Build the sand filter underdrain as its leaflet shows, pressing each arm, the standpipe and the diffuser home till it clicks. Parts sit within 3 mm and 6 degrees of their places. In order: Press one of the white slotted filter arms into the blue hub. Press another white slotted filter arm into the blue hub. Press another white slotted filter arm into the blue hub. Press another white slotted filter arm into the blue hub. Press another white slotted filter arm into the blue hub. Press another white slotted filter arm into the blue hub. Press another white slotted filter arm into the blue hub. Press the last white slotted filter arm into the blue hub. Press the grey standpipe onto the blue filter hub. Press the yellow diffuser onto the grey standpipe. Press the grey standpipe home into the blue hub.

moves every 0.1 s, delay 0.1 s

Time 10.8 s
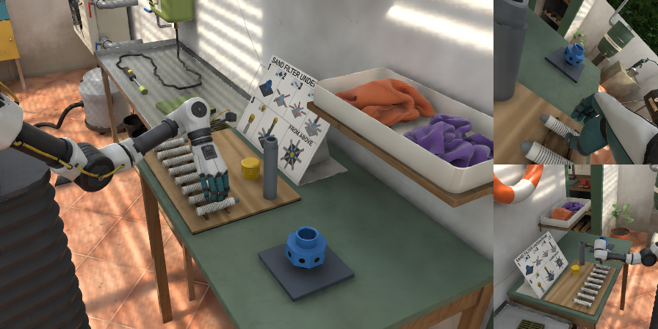C532 R478688519500600499545500411029t516526624i521568625m504571625r488573622l473575609e403652495

hold
Ri500501500
R499505501
R500515502
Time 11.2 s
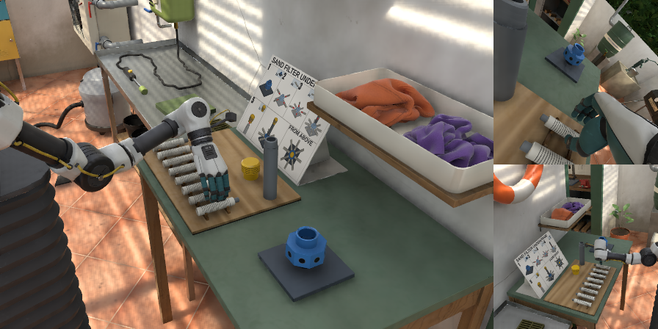C532 R479688519500600499545500411036t515522624i521572625m504572625r488573622l473575609e403652495

R500521503
R499519502
R499515501
R499511500
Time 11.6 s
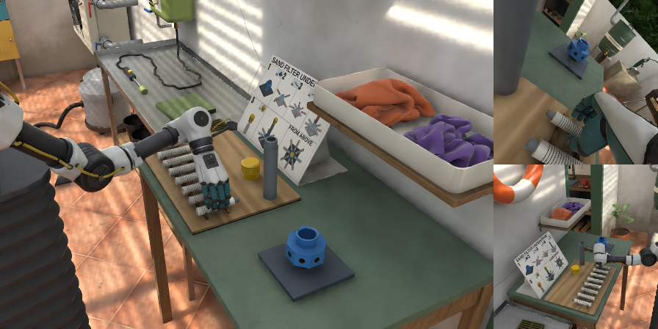C532 R479696520500600499545499411036t515522624i521572625m504572625r488573622l473575609e403652495

R499506500
hold
hold
hold
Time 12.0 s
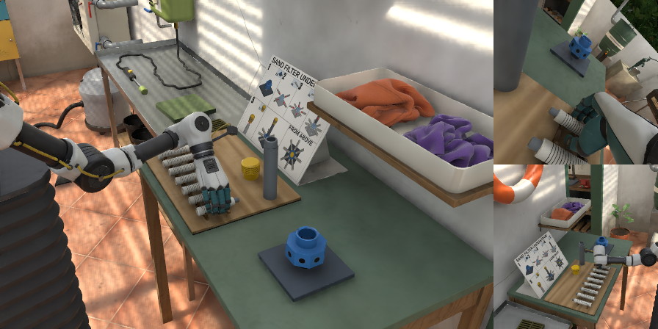C532 R479699520500600499545500411036t515522624i521572625m504572625r488573622l473575609e403652495

Rt500504500i500495500m500495500r500495500l500495500
hold
Rt500504500i500495500m500495500r500495500l500495500
Rt500504500i500494500m500495500r500495500l500495500
Ri500495500m500495500r500495500l500495500
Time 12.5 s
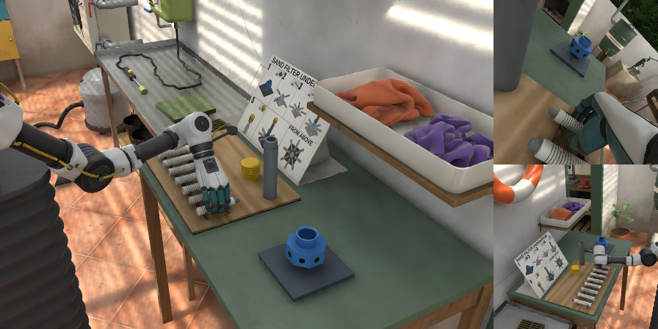C532 R479699520500600499545500411027t515526624i521567626m504567625r488568622l473570609e403652495

Rt500504500i500494500m500499500r500495500l500495500
Rt500504500i500500499r500499500l500495500
Rt499500500i500498499m500498499r500499499l500494500
Rt500508498i500493498m500496499r500497499l500495500
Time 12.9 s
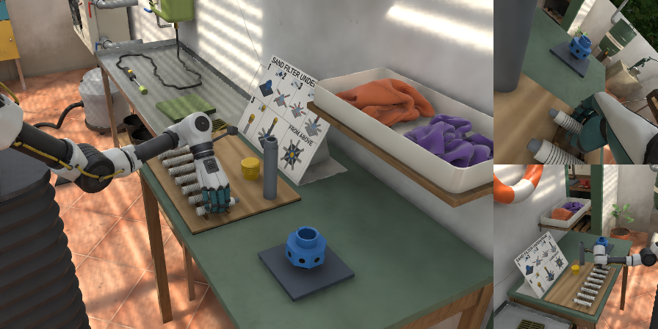C532 R479699520500600499545499411022t515528625i521565626m504565626r487565622l472563609e403653495

Rt501516495i499488497m500493498
Rt502521493i499485496m500492498
Rr501496499
R498496501t502521493l500499500
